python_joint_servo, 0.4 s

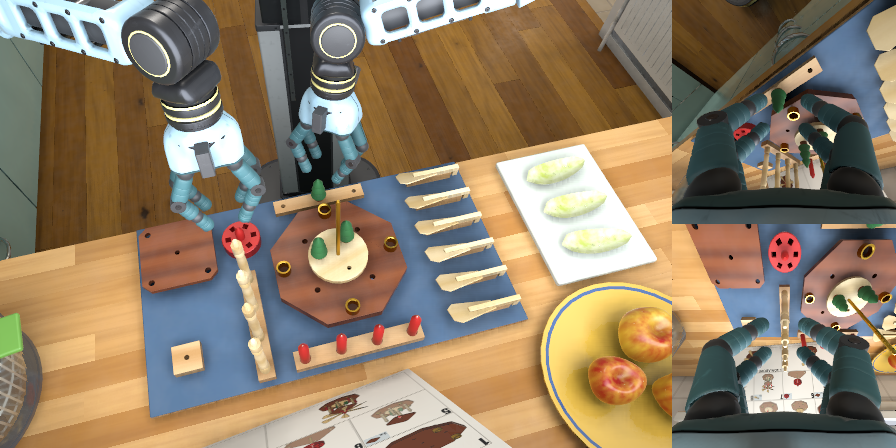R joints 93 37 -86 98 -97 87 141, 531 -118 196, 24 4 -97, -17 98 0, 29, tips 19 -23 131, 19 23 131, -19 23 131, -19 -23 131. L joints 101 25 -109 117 -99 68 156, 400 17 100, 19 -9 -98, 47 88 1, 34, tips 19 25 131, 19 -25 131, -19 -25 131, -19 25 131. Torso joints 786. Base. Camera 886 -4 738, -51 4 -86, 8 100 0
right.servo_j([1.629, 0.643, -1.500, 1.708, -1.701, 1.516, 2.461])
right.gripper.move(0.029)
right.move_thumb(0.019, -0.023, 0.131)
right.move_index(0.019, 0.023, 0.131)
right.move_middle(-0.019, 0.023, 0.131)
right.move_ring(-0.019, -0.023, 0.131)
left.servo_j([1.767, 0.438, -1.907, 2.043, -1.729, 1.180, 2.718])
left.gripper.move(0.034)
left.move_thumb(0.019, 0.025, 0.131)
left.move_index(0.019, -0.025, 0.131)
left.move_middle(-0.019, -0.025, 0.131)
left.move_ring(-0.019, 0.025, 0.131)
torso.move(0.786)
base.move(0.000, 0.000, 0.000)

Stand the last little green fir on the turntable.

right.servo_j([1.631, 0.643, -1.498, 1.708, -1.699, 1.518, 2.461])
right.move_thumb(0.019, -0.022, 0.131)
right.move_middle(-0.019, 0.022, 0.131)
right.move_ring(-0.019, -0.022, 0.131)
left.servo_j([1.739, 0.396, -1.960, 2.033, -1.781, 1.130, 2.772])
left.move_ring(-0.019, 0.026, 0.131)
torso.move(0.785)
